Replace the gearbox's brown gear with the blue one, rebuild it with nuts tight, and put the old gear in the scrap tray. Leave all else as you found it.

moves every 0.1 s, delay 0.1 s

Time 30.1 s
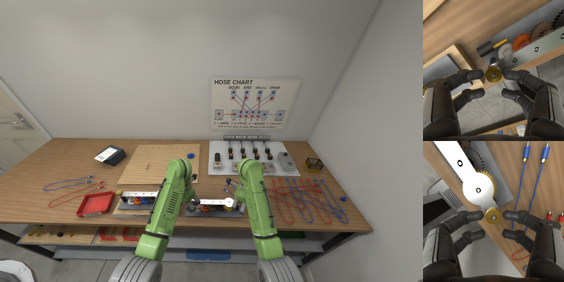C540 R535671340500600500553500585027t519479631i518522631m482522630r482478630e544636269 L470671340500600500585499447027t519521630i518478631m482478630r482521631e454621266

R500499500500499500500t500503500i500495500m500495500r500504500e500495500 L501499499501499500500t500497500i500505500m500505500r500495500e500501501
Rt500498500i500499500r500504501 Lt500502500i500501500m500501500r500499500
R500499499500497500500t500499499i500498499r500501500 L500500499500497500500t500500499i500504498m500502499r500497498
R501499500500492500500t500502498i500494497m500497498r500503498 L501500499500492500500t500498498i500507496m500505497r500495497
R502499503500473500500t500505497i500491495m500494496r500506496 L504500497500473500500t500496497i500508495m500506496r500493496
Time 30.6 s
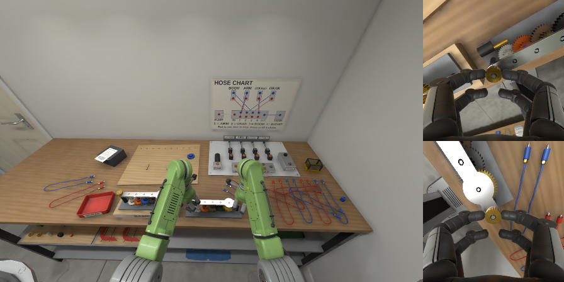C540 R535672340500600500549500587023t519480630i518519631m482516630r482483630e544636269 L470672340500600500587500451022t519520630i518481631m482483630r482516630e454622266

R503499506500453500500 L507499496500453500500t500496498i500507496
R502499507500444500500t500506498i500491496m500494498r500506498 L509499497500444500500t500494499i500509497m500505499r500495499
R500499507501442500500 L510499499500442500500
R497498507501442500500i500490497 L509499501500443500500t500494498
R496499507500442500500i500490496 L509499503500443500500
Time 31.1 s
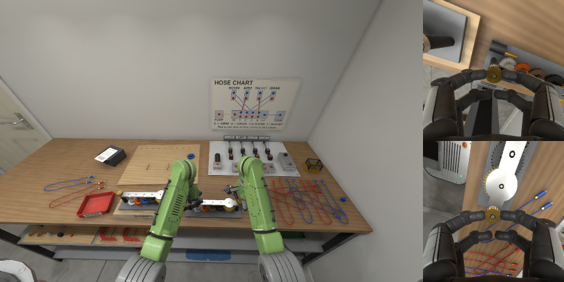C540 R536672344500600500460500592019t519482630i518517630m482509627r482490627e545632270 L474672340500600500592500539019t519518630i518483630m482491627r482508627e455627266

R494499506500442500500 L508499505500442500500i500509496
R493499504500443500500 L506499507500442500500
R492499502500443500500 L504499508500442500500t500496498i500508497m500499501r500501501
R491499501500442500500i500492496m500501501r500499501e498496501 L502499508500442500500t500497499i500506498m500497502r500503502e503504511
R491499498500442501500t499504498i500493497m500502501r500498501e498501502 L500499508500443500500t500498499i500505498m500496502r500504502e501500509
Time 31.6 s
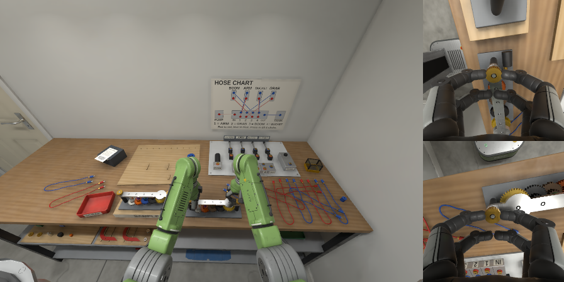C540 R532672347500600500400501507019t519482630i518517631m482508627r482491627e543627273 L477672344500600500507500600019t519518630i518483631m482491627r482508627e458631272

R492499496500442501500m500503502r500497502 L498500508500442500500i500504498e501500509
R492499495501443500500t500503499i500494498e499497498 L496500507500442500500t499498499i500503499m500497501r500503501e500500508
R493499494501443500500m500502501e499501498 L494499506500443500500i500505498m500499500r500501500e499500506
R495499492500442500500 L492500505500443500500t500495498i500508497m500502499r500498499e498501505
R497500491500442500500e500496497 L491500503500442500500i500509496m500505498r500495498e498501503
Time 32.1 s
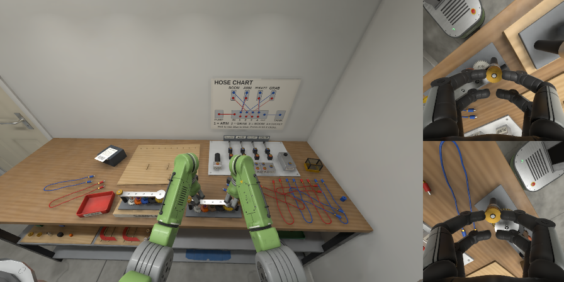C540 R527671345500600500448500414020t519482631i518517631m482511629r482488629e542626271 L475671348500600500415500552020t518519630i518483631m482487629r482512629e458631276

R499500490500442500500e500500497 L491499501501442500500t500494498i500509496r500495498e497500500
R500500490500442500500e500503497 L491499499501442500500t500494497e497500499
R502500490500442500500t500504498i500492496m500499499r500501499e500503497 L491499497500442500500t500495497r500499499e497500498
R504500491500443500500m500498499 L491500495500442500500t500496498i500507497m500499501r500502501
R506499492500442500500i500491496 L493500493500442500500t500497498i500506497m500497501r500503501
